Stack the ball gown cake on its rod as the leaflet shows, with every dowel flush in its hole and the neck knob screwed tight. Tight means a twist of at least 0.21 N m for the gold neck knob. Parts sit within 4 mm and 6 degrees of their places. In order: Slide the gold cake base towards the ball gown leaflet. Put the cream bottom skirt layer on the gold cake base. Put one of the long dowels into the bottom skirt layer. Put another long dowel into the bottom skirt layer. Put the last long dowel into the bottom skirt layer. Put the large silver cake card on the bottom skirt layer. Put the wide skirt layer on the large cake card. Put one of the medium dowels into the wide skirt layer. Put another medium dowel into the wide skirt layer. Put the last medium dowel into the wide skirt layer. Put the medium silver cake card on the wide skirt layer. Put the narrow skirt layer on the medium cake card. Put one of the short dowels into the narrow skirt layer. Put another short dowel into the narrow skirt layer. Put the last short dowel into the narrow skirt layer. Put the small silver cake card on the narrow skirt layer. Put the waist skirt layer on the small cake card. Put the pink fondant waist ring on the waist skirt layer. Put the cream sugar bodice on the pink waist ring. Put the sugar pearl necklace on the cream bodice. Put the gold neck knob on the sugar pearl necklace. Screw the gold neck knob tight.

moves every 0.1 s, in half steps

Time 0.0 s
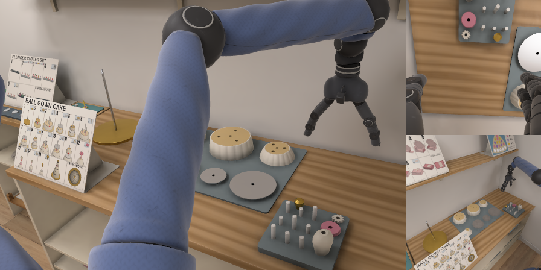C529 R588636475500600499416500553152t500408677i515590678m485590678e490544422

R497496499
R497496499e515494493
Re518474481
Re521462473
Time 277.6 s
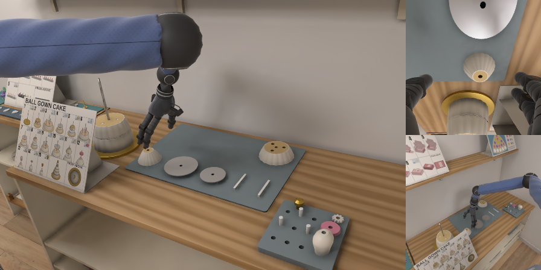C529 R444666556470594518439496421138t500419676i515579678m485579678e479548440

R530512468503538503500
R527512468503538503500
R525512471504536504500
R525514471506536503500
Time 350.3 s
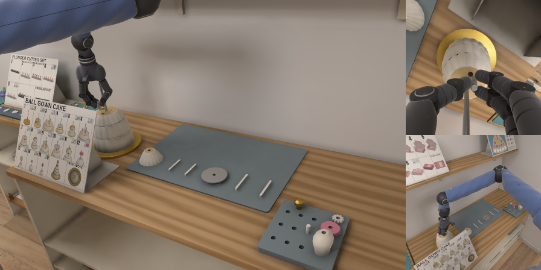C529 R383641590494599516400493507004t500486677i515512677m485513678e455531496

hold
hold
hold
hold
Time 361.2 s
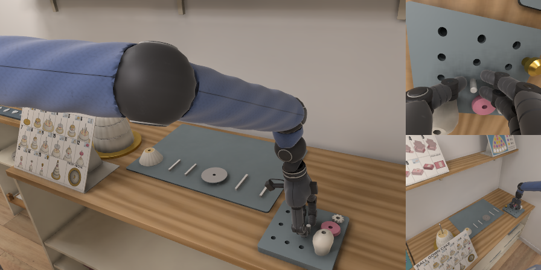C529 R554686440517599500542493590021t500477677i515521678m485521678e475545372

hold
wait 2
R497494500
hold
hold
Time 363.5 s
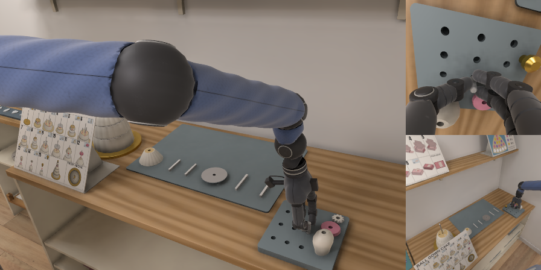C529 R554683440517599500542493590001t500487676i515508677m485514678e475544370

R497468500m500497499
R497468500
R497474500t500501499i500502500
Ri500502501m500498500
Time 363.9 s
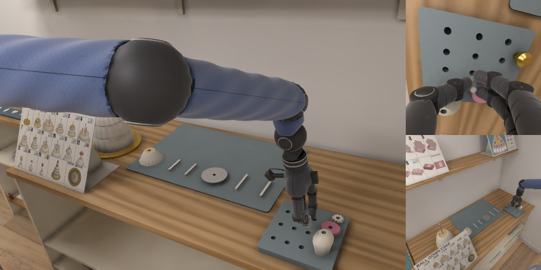C529 R554677440517599500542493590003t500486676i515509677m485514678e474542368

R497494500t500500499
Rt500502499m500497499
Rt500503499i500498499m500496498
R489482505t500504499m500496498
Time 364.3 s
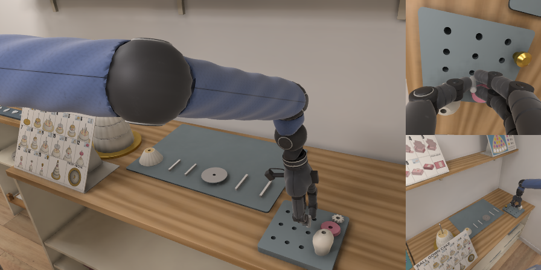C529 R554678440517599500542493590003t500486676i515510677m485513678e474542368

R474460517500498500500
R453450537t500504499m500496499
R430462557500498500500t500503499
R415474571500496500500e507494516
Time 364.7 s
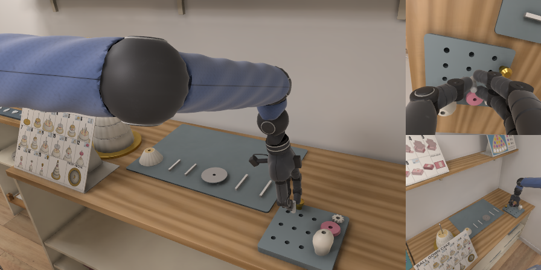C529 R543669449517598500541493591002t500487676i515509677m485514678e473541366

R414478575500494500500t500501500m500496499e508496523
R414476575i500501501m500497499e509500527
R413480574500496503500t500501500e511500531
R413478574500494503500t500500499i500502501m500498499e512498536
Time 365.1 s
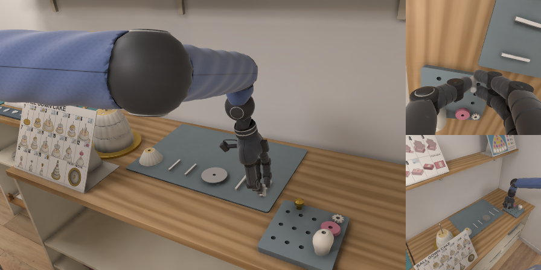C529 R525665465517598501537493593003t500486677i515510677m485514678e475540370

R414478572e513496540
R413478574500496503500
R413476574500496500500t500502500
R414476572500494500500t500505499i500498499m500496499
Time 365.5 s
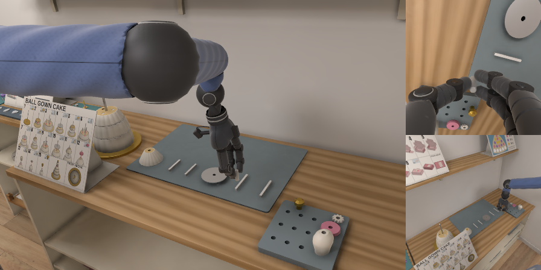C529 R509661479517598501535493594004t500486676i515511678m485513678e477539378

R413478571t500506498i500496498m500495498
R413478574500496503500t500504498i500497499e515494564
R413478574500496503500t500502499i500499500m500496498
R414476572500494500500t500501500i500501501m500497499
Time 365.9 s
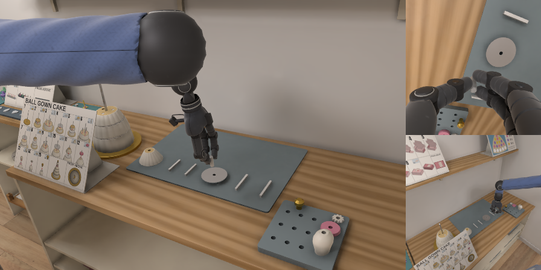C529 R489657496517599502531493595001t500487676i515508677m485513678e480538392

R414476572500494500500t500501500i500502501
R414476572t500501500e510482582
R413478574500496503500t500501500e507466593
R414476572499496501500m500498500
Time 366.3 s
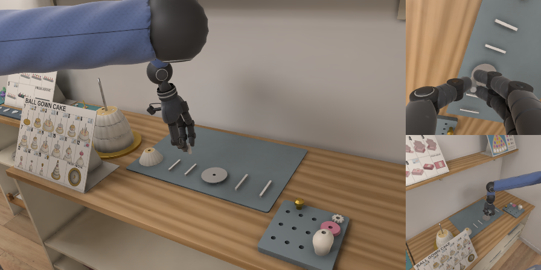C529 R471652512517599502528493596003t500486677i515509677m485513678e482534410

R413478571500496500500t500501500i500501501
R413478571500494500500
R414476572i500501500
R414476572501496501500e481418613
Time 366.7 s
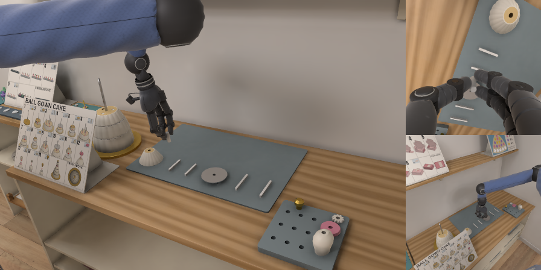C529 R453648528517599503525493597004t500486677i515510678m485513679e481533430

R413478571501494501500t500501499m500499499e476414616
R408470578500494500500e467410624
R408472578500496500500e463442617
R413480571499496501500e467476596
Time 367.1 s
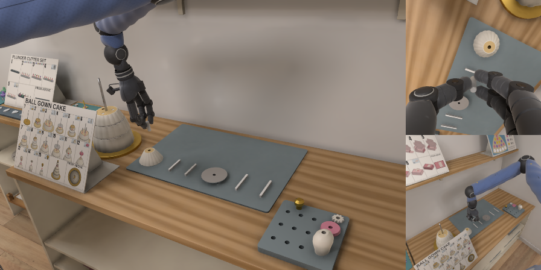C529 R436645542517598503522493597004t500486676i515510678m485514678e474517456

R415478568500494503500e466490589
R414482567m500498499e462496590
R410482568501496501500e452476594
R406484566500494500500t500502500e442458598
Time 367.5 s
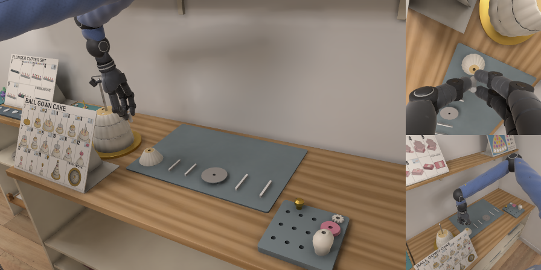C529 R416641559516599504518493598004t500486676i515510678m485513678e465512477

R404484565i500499500m500497500e442470592
R403488561500496500500t500502499m500497499e446496585
R403494558501496501500e446508580
R404496556503496500500t500501499m500498499e444508577
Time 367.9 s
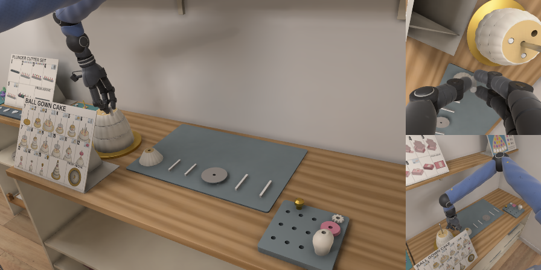C529 R395639572516599504515493599003t500486676i515510678m485513678e451508497

R402496556503494500500t500501500i500501500e437508578
R401494556e434508575
R403496558500496500500t500501500e430508574
R421498568500496500500m500499500
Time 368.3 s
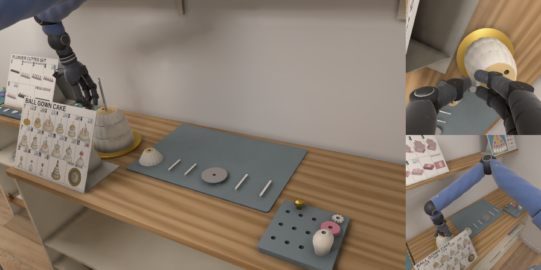C529 R377639583516599505512493599004t500486677i515510678m485513678e436509514

R449502580500496500500
R487504582
R521506580e476516524
R541508563e489510511
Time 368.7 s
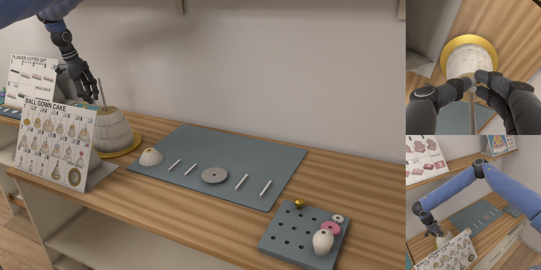C529 R374640602516599504511494599004t500486677i515511678m485514679e426512524

R545508540
R532504519
R514498506
hold
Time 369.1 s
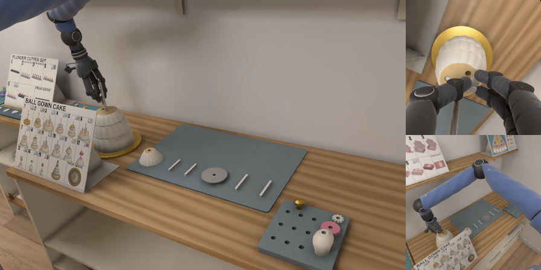C529 R380642606515599505511494599004t500486677i515511678m485514679e426513524

R496498499
hold
hold
hold
R497500497
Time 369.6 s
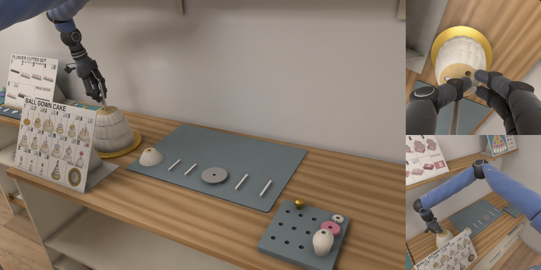C529 R380642606516599505510493599004t500486677i515511678m485514679e426513523

hold
hold
hold
R496502496500500503500
R496508490497500506500
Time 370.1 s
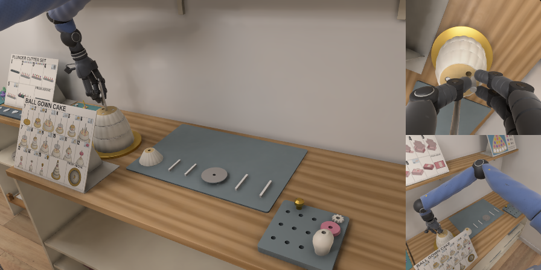C529 R380642606516599505510493599004t500486677i515511678m485514679e427513523

R497510489496500507500
R496506493497500506500
hold
R496498499
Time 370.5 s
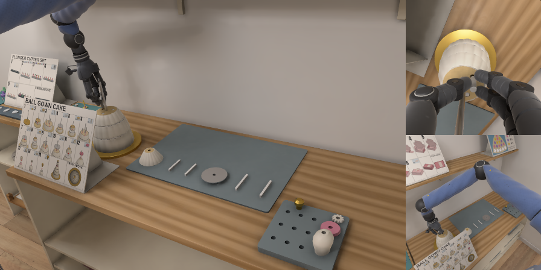C529 R380644604511599503511496599004t500486677i515511678m485514679e429515522

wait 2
R497500497
R497502497
R497504497
R496506499
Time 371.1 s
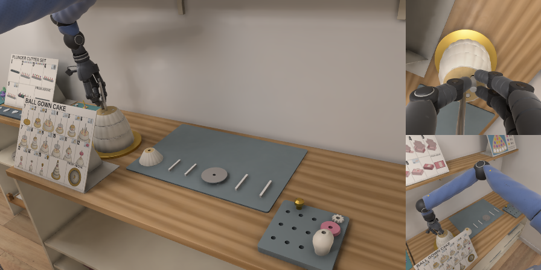C529 R380645604511599503511496599004t500486677i515511678m485514679e429516522

R496508499
R496508499
hold
hold
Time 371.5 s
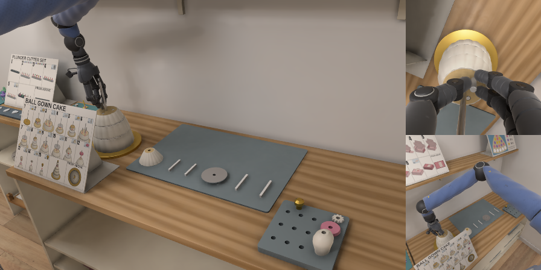C529 R379647604511599503511496599004t500486677i515511678m485514679e429517522

hold
hold
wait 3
R496506501
R497512503
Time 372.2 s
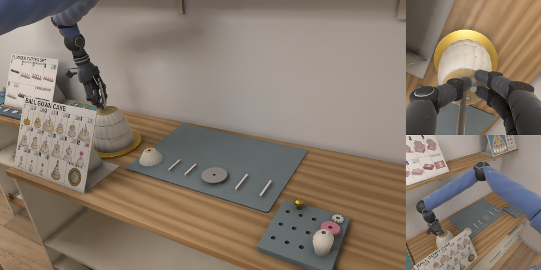C529 R379647604511599503511496599004t500486677i515511678m485514679e429518522

R497510500
hold
hold
hold
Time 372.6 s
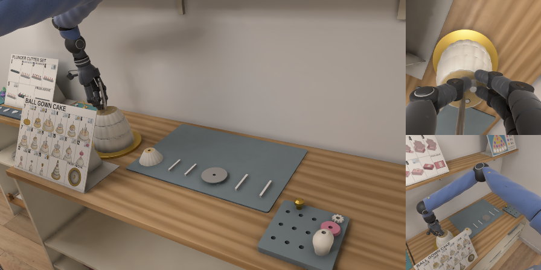C529 R379649604511599503511496599004t500486677i515511678m485514679e429519523

Rm500499500
Rt500500499m500499500
Rt500498500i500502500m500502500
Rt500497500i500503500m500503500
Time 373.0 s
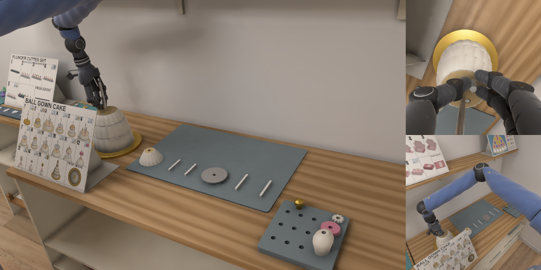C529 R379649604511599503511496599005t500485676i515511678m485514679e429519523

Rt500496500i500505500m500505500
Rt500493500i500509500m500507500
hold
Rm500503499
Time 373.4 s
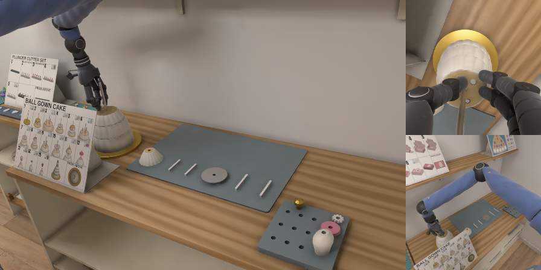C529 R379649604511599503511496599019t500478677i515519678m485521679e429519523

hold
hold
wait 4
R497490500
R497478500
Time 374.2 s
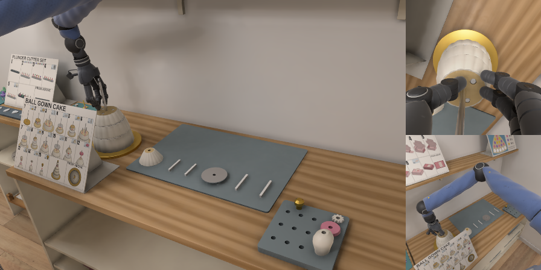C529 R380648604511599503511496599022t500477677i515521678m485522678e429519523

R497466500
R497462497e501480496
R497470497e499484499
R499484499e496490501
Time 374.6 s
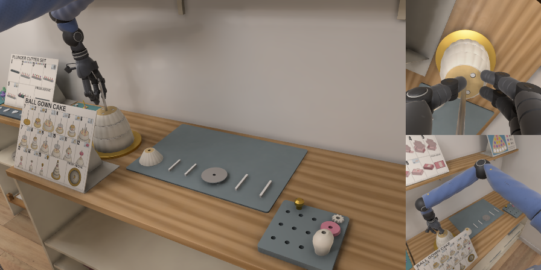C529 R379642604511599503511496599022t500477677i515521678m485522678e429514521

Re497502503
hold
hold
R495476489t500491500i500509500m500508500
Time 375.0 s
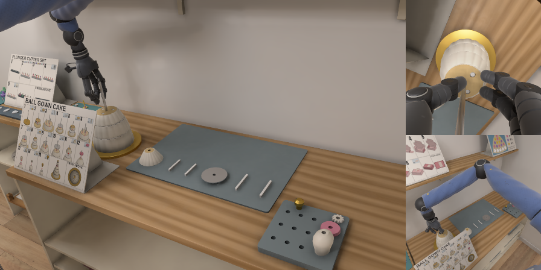C529 R380641604511599503511496599023t500477677i515521678m485522678e429514522

R496452479t500483500i500518500m500517500e510470485
R512442475t500476500i500524500m500523500e510440476
R533450474t500474500i500526500m500526500e513438471
R565466478t500476500i500525500m500525500e529460461
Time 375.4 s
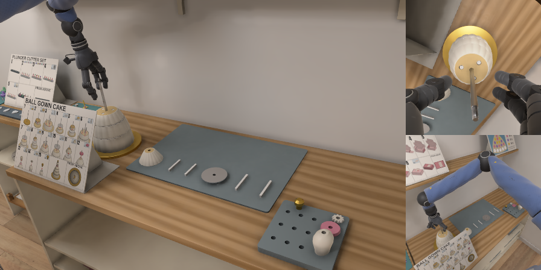C529 R385630599511599504511495599079t500448677i515549678m485549678e432502516

R591486482499498501500
R602500476500492500500
R597512465501486496500
R584522452503478494500
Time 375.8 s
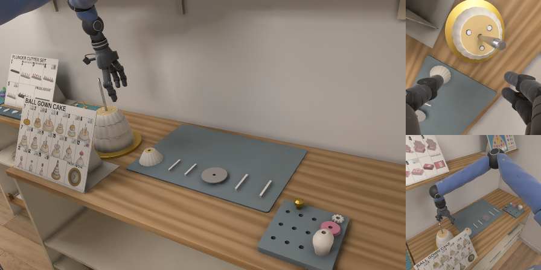C529 R406632593512599505503495600102t500437677i515562678m485562678e443501505

R572528442504470493500
R570534435506466492500
R569536436507464493500
R569538436504466493500
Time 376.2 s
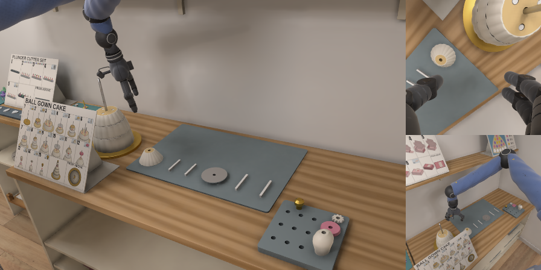C529 R422640580514598513477491597102t500437677i515562678m485562678e456504488

R569538436504466493500
R569536436506466492500
R567534437507466493500
R568536435507466493500
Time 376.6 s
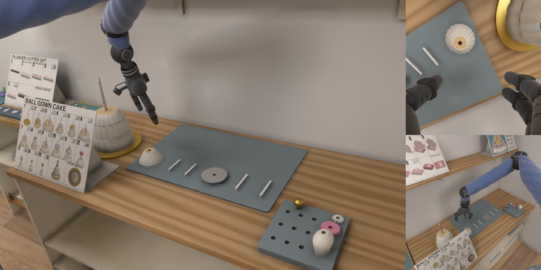C529 R436648568515597520455489589102t500437677i515562678m485562678e468509469

R569536436507466493500
R569536436504466493500e540530395
R570536437504464493500e533526399
R569536436506464492500e529526394
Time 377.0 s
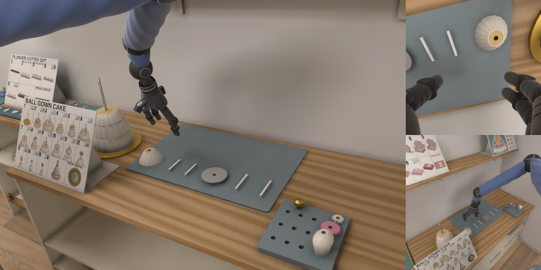C529 R452656555513595527433489573102t500437677i515562678m485562678e476515447

R569536436507466493500
R569536436507466493500e525562373
R569536436507466493500e521590363
R572538433507466493500e512590366
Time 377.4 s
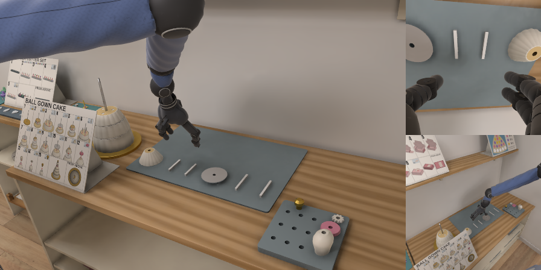C529 R469666540509593535414489550102t500437677i515562678m485562678e481526422

R572536436507466493500e503564385
R570536438506466492500e496554398
R569536439506466492500
R566540442506472494500
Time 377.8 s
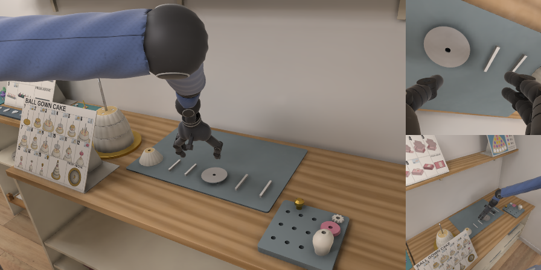C529 R483674528505591540405492529102t500437677i515562678m485562678e481538400

R559540451504478496500
R544540463503488497500
R529528478
R513514487
